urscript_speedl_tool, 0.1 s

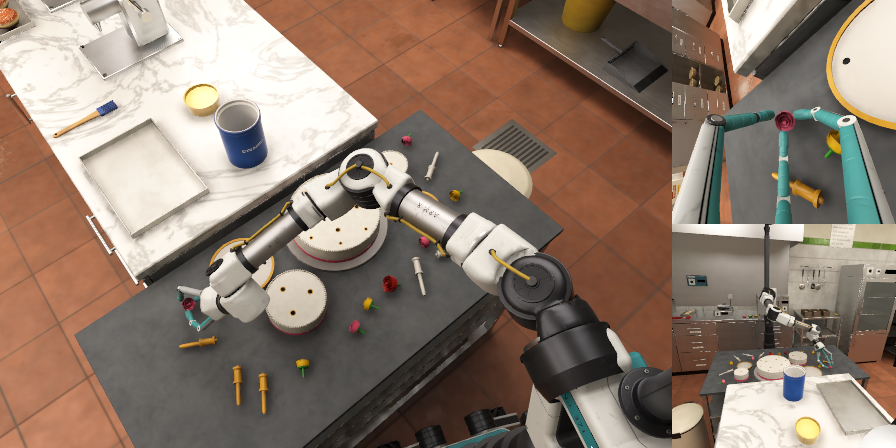R -411 1220 499, -65 71 26, 66 71 -26, 33, tips 0 -23 199, 20 11 199, -20 11 199. Base. Camera 1258, -3 86 51, 100 3 0

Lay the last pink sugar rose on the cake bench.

speedl(in_tool([0.029, -0.117, -0.169, -0.54, 0.00, 0.00]), a=5)
rq_move(186)
set_thumb([0.000, -0.048, 0.000])
set_index([0.046, 0.029, 0.000])
set_middle([-0.047, 0.029, 0.000])
set_base([0.000, 0.000, 0.00])
